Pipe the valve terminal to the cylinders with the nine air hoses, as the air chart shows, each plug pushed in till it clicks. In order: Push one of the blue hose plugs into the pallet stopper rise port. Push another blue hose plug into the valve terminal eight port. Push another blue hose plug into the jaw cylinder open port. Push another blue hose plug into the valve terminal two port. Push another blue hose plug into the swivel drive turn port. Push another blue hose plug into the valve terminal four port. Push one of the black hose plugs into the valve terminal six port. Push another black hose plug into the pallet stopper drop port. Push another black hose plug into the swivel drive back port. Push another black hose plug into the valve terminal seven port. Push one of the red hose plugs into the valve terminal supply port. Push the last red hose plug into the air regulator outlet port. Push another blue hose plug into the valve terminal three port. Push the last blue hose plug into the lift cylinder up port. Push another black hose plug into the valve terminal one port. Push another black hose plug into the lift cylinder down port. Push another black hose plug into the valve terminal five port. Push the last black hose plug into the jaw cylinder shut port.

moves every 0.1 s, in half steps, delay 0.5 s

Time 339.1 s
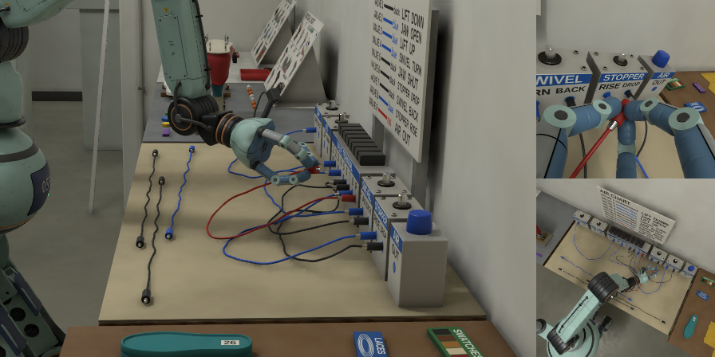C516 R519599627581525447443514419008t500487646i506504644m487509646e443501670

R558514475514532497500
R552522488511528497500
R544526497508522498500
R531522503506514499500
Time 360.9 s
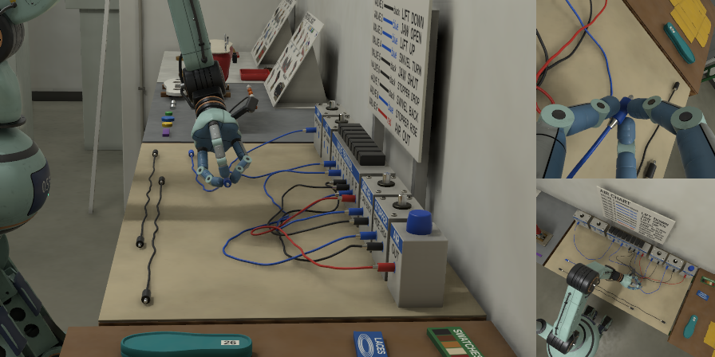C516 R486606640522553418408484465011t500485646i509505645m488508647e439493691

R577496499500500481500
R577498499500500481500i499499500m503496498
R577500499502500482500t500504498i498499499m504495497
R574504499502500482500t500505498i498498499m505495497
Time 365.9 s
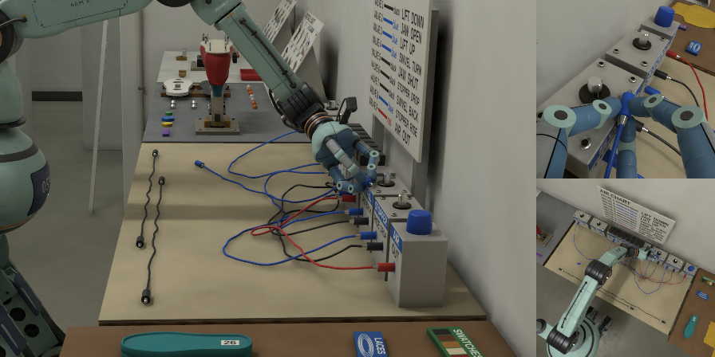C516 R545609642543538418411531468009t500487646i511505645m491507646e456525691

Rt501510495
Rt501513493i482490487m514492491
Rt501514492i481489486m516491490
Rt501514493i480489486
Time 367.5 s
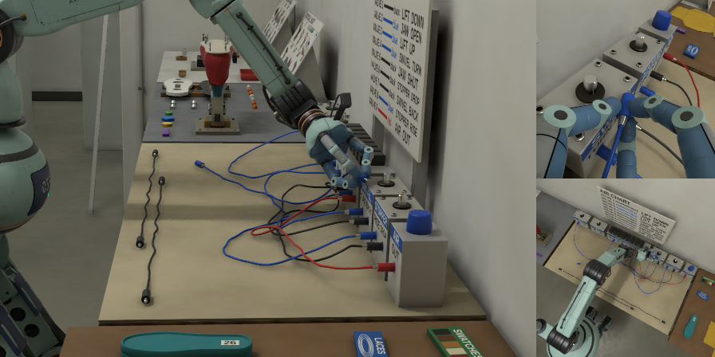C516 R541606644547536419412529462008t500487646i510506645m490507646e454519692

R478504550483472508500t501515492i480487484m517491489
R477504552483472508500t501514493i480488486m516491491
R476506553483472508500t501514493m515491491
R475508551483472508500t501515492i479487484m516491490
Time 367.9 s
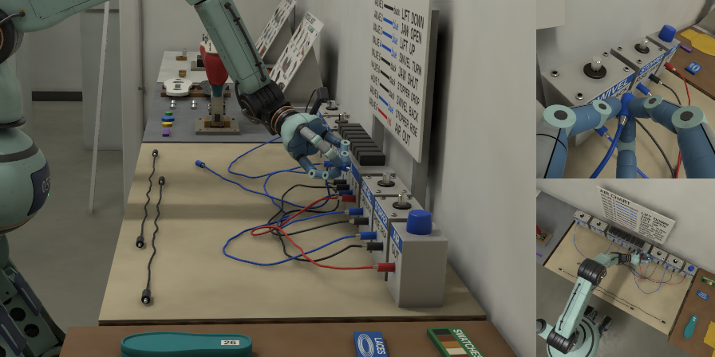C516 R532604652560530426420519443008t500487646i510506645m490507646e450511695

R477508552483472508500t501514492i480487485m515491490
R480508554483472508500t501514493
R481510557483472508500t501514493m515492491
R483510560483472508500t501514493
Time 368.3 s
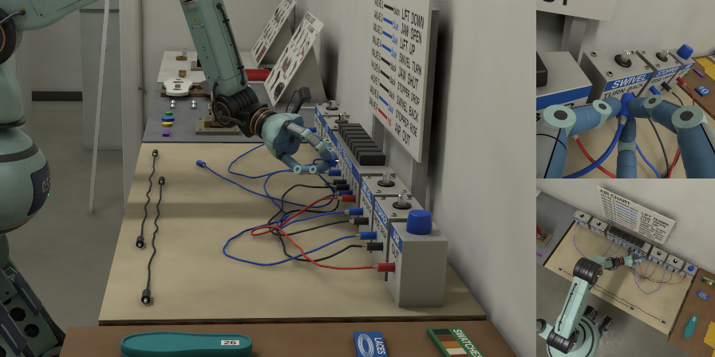C516 R528605664573525437434505425008t500487646i510505645m491507646e449509699

R487510562482472510500t501514493
R490510565483472508500t501514493
R490510569483470508500t501514493
R490510572483472508500t501514493
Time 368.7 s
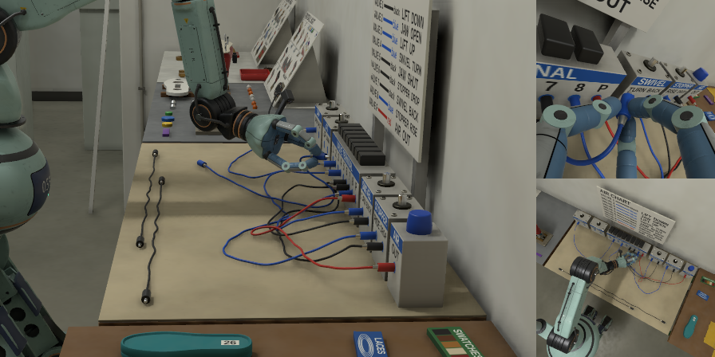C516 R524607675583523449449493414008t500487646i510505645m491507646e448509701

R496514571484474507500t501515492i479487483m515491490
R501518569486474508500t501514493i480487485m514491492
R507522571485472509500t501514493
R508526569484472507500t501515492i479487484m515491491
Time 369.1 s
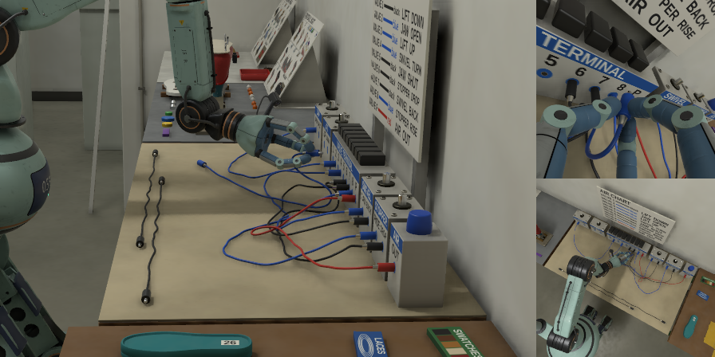C516 R521609690591523464469478408008t500486646i510505645m491507646e448510706

R513538562486474508500t501517490i476485481m518489488
R517544551489478507500t502519489i474484478m521488486
R522542533490480505500t502520488i473484477m522487485
R527536517490482505500t502520488
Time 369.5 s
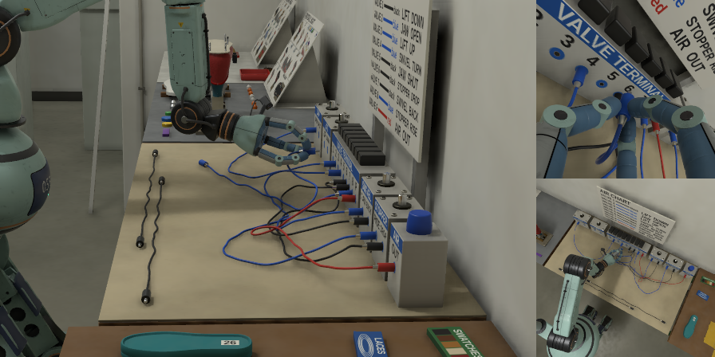C516 R521612706595525480490465407008t500486646i510505645m491507646e447511711

R526522504492488505500t500521487i476487482m524484480
R518510502496492502500
R511502502t500519489i479488485m522486483
Rt500515492i483491489m517489488
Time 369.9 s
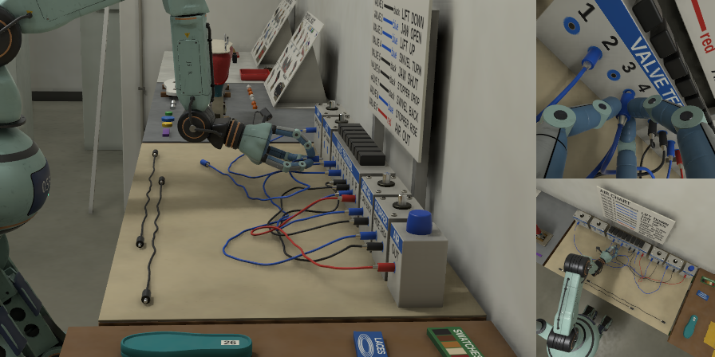C516 R525622720596529496510454412008t500487646i510505644m491507646e450519714

hold
hold
R502500501500502500500
R506502502500506500500
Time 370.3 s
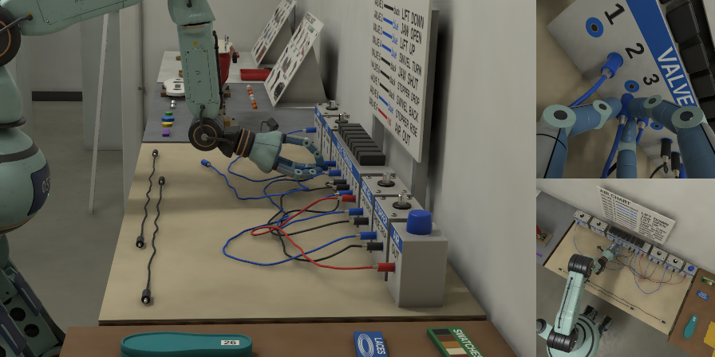C516 R529625721595530501517451415007t500487646i510505645m491507645e451521712

R508502503501508498500
R510500504501510498500
R511500502
R512500500
R512500500498502499500
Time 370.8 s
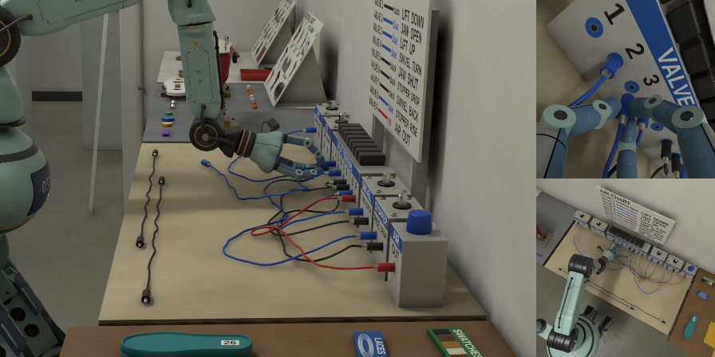C516 R529625721595531501516451414008t500487646i510506645m491507646e451521712

R510500499
R509500501t500516492i482490488m518488487
R509500501t500518490i479488486m521486484
R510500499t500520488i477487483m523485482
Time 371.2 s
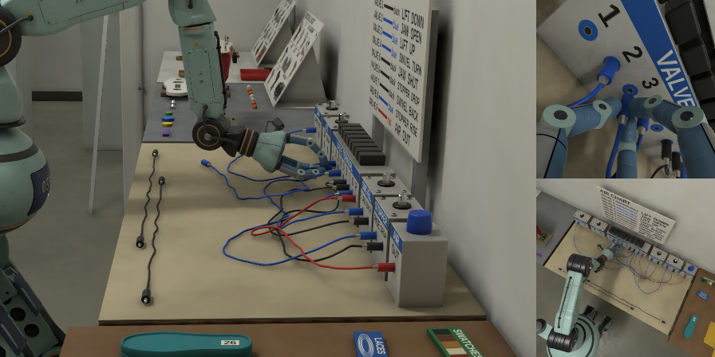C516 R531625721595530495511451413008t500487646i510506645m491507646e451523714

R512500500t500521488i476486483m524484481
R512500500i476486482
R510500499
hold
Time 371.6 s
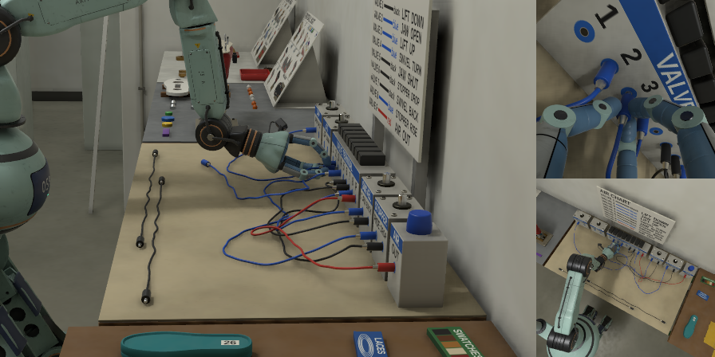C516 R533625721595530494510450414008t500487646i510506645m491507646e451523715

hold
R512500500
R513500501
R513500501
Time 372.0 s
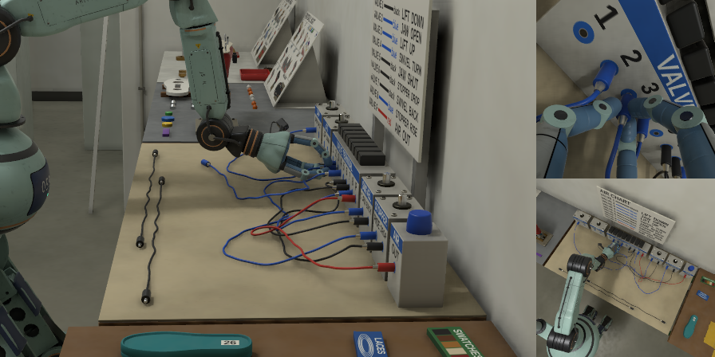C516 R533625721595530494510450414007t500487646i510505645m491507645e451524714

R516500501
R518500502
R518500502
hold
hold
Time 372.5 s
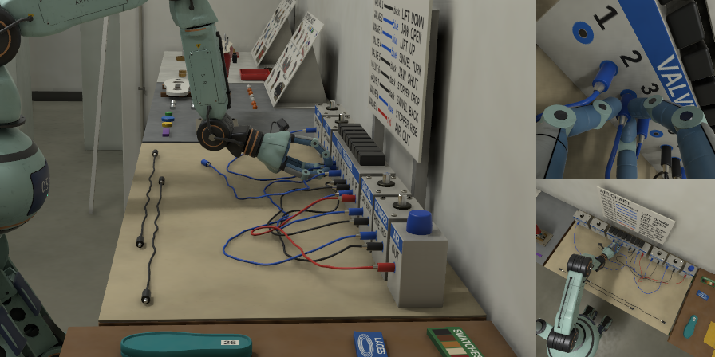C516 R534625721595530494510450414007t500487646i510505644m491507645e451524715

hold
R509500501
R504498500
R503498499
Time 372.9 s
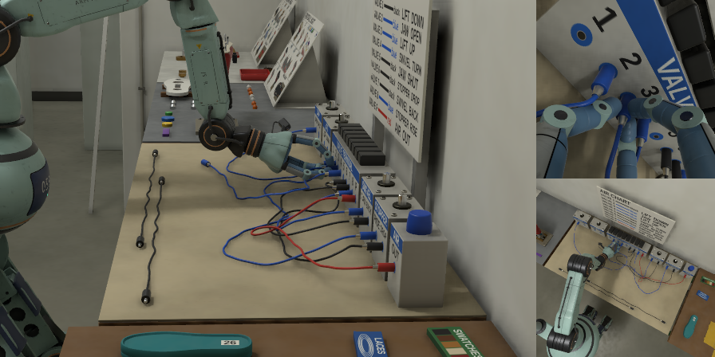C516 R535625722595530494510450414007t500487646i510505644m491507645e451524714

R498498499
R496498500
R494498498
hold
R494500498
hold
